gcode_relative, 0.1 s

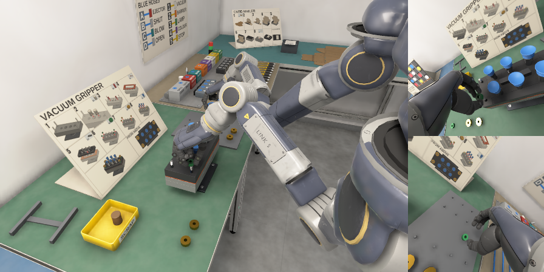R 532 -495 880, 0 1 -100, 100 6 0, 34, tips 15 22 125, 24 71 125, 6 71 125, -10 40 66, -21 39 60. L 439 -76 955, 0 0 -100, -96 -27 0, 11, tips 16 -33 125, 24 -60 125, 6 -58 126, -10 -42 58, -22 -42 52. Base. Camera 194 401 1411, 32 -75 -57, -92 -40 0

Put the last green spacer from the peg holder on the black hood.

T1 G91 G1 X0.5 Y-0.5 Z-6.5 A0.0 B0.0 C0.0 S33.8
T2 G91 G1 X0.4 Y-0.3 Z-0.5 A0.0 B0.0 C0.0 S0.3
